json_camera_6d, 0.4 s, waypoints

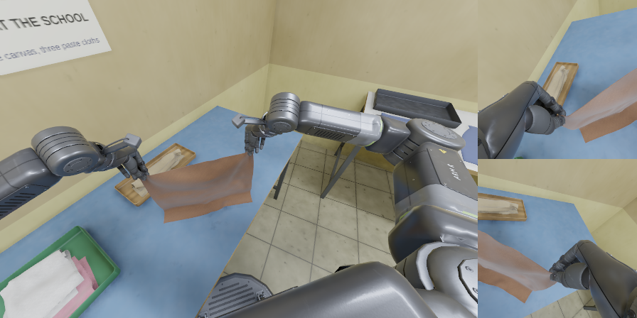R 38 -27 573, -12 75 65, -27 -66 71, 0, tips 15 44 125, 22 52 126, 4 49 126, -13 47 122, -28 49 109. L -300 49 513, 15 70 70, 27 65 -71, 0, tips 14 -39 125, 22 -50 125, 3 -47 126, -13 -47 121, -28 -49 109. Base. Camera 673, 0 -69 -72
{"right": {"position": [0.038, -0.027, 0.573], "rotation": [-0.956, 0.094, -0.277, -0.268, -0.656, 0.706], "gripper": 0.000, "thumb": [0.015, 0.044, 0.125], "index": [0.022, 0.052, 0.126], "middle": [0.004, 0.049, 0.126], "ring": [-0.013, 0.047, 0.122], "little": [-0.028, 0.049, 0.109]}, "left": {"position": [-0.300, 0.049, 0.513], "rotation": [0.952, -0.295, 0.086, 0.267, 0.652, -0.710], "gripper": 0.000, "thumb": [0.014, -0.039, 0.125], "index": [0.022, -0.050, 0.125], "middle": [0.003, -0.047, 0.126], "ring": [-0.013, -0.047, 0.121], "little": [-0.028, -0.049, 0.109]}, "base": [0.000, 0.000, 0.000]}

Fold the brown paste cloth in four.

{"right": {"position": [0.029, -0.033, 0.612], "rotation": [-0.957, 0.091, -0.275, -0.270, -0.621, 0.735], "gripper": 0.001, "thumb": [0.016, 0.062, 0.119], "index": [0.020, 0.040, 0.122], "middle": [0.004, 0.045, 0.123], "ring": [-0.013, 0.047, 0.122], "little": [-0.028, 0.050, 0.109]}, "left": {"position": [-0.309, 0.043, 0.551], "rotation": [0.949, -0.302, 0.093, 0.269, 0.620, -0.737], "gripper": 0.000, "thumb": [0.016, -0.056, 0.119], "index": [0.020, -0.039, 0.122], "middle": [0.004, -0.043, 0.123], "ring": [-0.013, -0.048, 0.121], "little": [-0.028, -0.049, 0.109]}, "base": [0.000, 0.000, 0.000]}
